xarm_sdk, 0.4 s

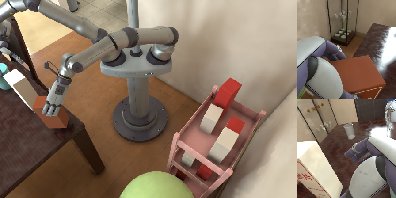R 226 -688 955, 52 59 -62, 75 -66 0, 105, tips 17 -9 136, 28 112 138, 6 112 138, -17 113 134. L 502 -418 956, 1 -58 -81, -100 -2 0, 63, tips 16 -5 137, 25 -84 138, 6 -85 138, -15 -86 134. Camera 1072 37 1758, -60 3 -80, 4 100 0
right.set_servo_cartesian([226.3, -687.8, 955.1, 180.0, -51.4, 48.7])
right.set_gripper_position(844)
right.move_thumb(16.8, -9.1, 136.1)
right.move_index(28.1, 112.1, 137.9)
right.move_middle(5.5, 112.4, 137.9)
right.move_ring(-17.3, 112.7, 133.7)
left.set_servo_cartesian([501.9, -417.6, 956.4, -179.7, -35.6, -89.3])
left.set_gripper_position(510)
left.move_thumb(16.2, -4.8, 137.4)
left.move_index(25.5, -84.0, 137.8)
left.move_middle(5.5, -85.2, 138.1)
left.move_ring(-14.9, -86.0, 133.9)

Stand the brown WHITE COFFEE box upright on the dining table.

right.set_servo_cartesian([226.1, -687.9, 955.3, 180.0, -51.5, 48.8])
right.set_gripper_position(849)
right.move_thumb(16.9, -9.2, 136.1)
right.move_index(28.6, 111.9, 137.7)
right.move_middle(5.5, 112.6, 137.9)
right.move_ring(-17.2, 112.9, 133.7)
left.set_servo_cartesian([501.5, -441.6, 938.8, -179.8, -36.1, -90.7])
left.set_gripper_position(392)
left.move_thumb(16.6, -30.8, 136.3)
left.move_index(24.7, -69.3, 134.7)
left.move_middle(5.5, -77.4, 136.4)
left.move_ring(-15.0, -81.7, 133.5)
